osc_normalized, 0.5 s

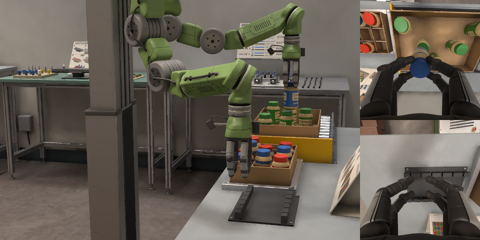R 363 -441 62, 0 -1 -100, 9 100 -1, 24, tips 19 -20 146, 18 20 146, -18 20 146, -18 -20 147. L 514 247 212, 1 0 -100, 10 99 0, 21, tips 19 18 145, 18 -18 146, -18 -19 146, -18 20 146. Base. Camera 454 -1881 474, -17 97 -19, 99 17 -1

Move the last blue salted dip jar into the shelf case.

[0.000, -0.002, -0.001, 0.000, 0.000, 0.000, 0.62, 0.000, 0.000, 0.000, 0.000, 0.000, 0.000, 0.000, 0.000, 0.000, 0.000, 0.000, 0.000, -0.254, -0.685, -0.181, 0.000, 0.000, 0.000, 0.91, 0.000, 0.000, 0.000, 0.000, 0.000, 0.000, 0.000, 0.000, 0.000, 0.000, 0.000, 0.000, 0.000, 0.000, 0.000]
